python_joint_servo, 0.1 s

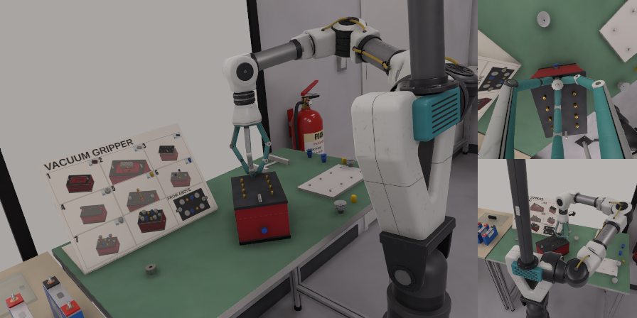R joints 116 27 -107 97 -71 81 53, 490 -14 125, 0 0 -100, -97 -23 0, 18, tips 0 -16 197, 13 8 199, -13 9 199. Torso joints 305. Base. Camera -274 650 517, 74 -59 -33, -66 -74 -13
arm.servo_j([2.032, 0.469, -1.868, 1.698, -1.240, 1.421, 0.925])
arm.gripper.move(0.018)
arm.move_thumb(0.000, -0.016, 0.197)
arm.move_index(0.013, 0.008, 0.199)
arm.move_middle(-0.013, 0.009, 0.199)
torso.move(0.305)
base.move(0.000, 0.000, 0.000)

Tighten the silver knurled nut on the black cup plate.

arm.servo_j([2.063, 0.463, -1.909, 1.697, -1.213, 1.392, 1.337])
arm.gripper.move(0.034)
arm.move_thumb(0.000, 0.012, 0.186)
arm.move_index(-0.026, -0.013, 0.178)
arm.move_middle(0.025, -0.016, 0.177)
